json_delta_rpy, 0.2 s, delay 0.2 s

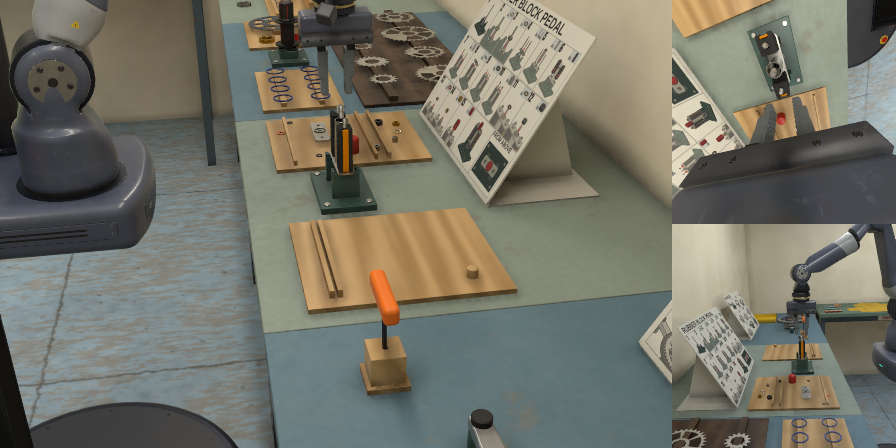R 482 61 1022, 0 0 -100, -100 0 0, 26. Base. Camera 295 -1205 1456, 13 87 -47, 99 -15 -2

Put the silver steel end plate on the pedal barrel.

{"arm": {"position": {"x": -1.0, "y": 34.3, "z": -9.1}, "grip": 0.28}}
